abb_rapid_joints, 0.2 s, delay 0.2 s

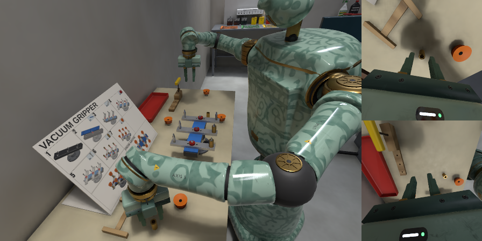R joints 96 82 -70 129 -127 129 110, 358 -360 180, 1 -1 -100, -95 31 -1, 28. L joints 92 37 -88 66 118 -103 -19, 611 286 49, 0 -1 -100, -99 -16 0, 38. Torso joints 285. Base. Camera 545 597 566, -10 -83 -55, -98 17 -7
T_ROB_R: MoveAbsJ [95.8,82.3,-69.9,129.5,-127.0,129.2,109.6], vmax, fine, tool0;
T_ROB_R: g_MoveTo 28.4;
T_ROB_L: MoveAbsJ [92.4,36.5,-87.9,66.0,118.0,-102.9,-19.0], vmax, fine, tool0;
T_ROB_L: g_MoveTo 37.7;
Set_torso [285.3];
Set_base [0.0,0.0,0.0];

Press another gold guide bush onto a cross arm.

T_ROB_L: MoveAbsJ [89.0,35.8,-87.5,64.5,114.5,-99.1,-21.3], vmax, fine, tool0;
Set_base [0.1,-0.1,0.0];
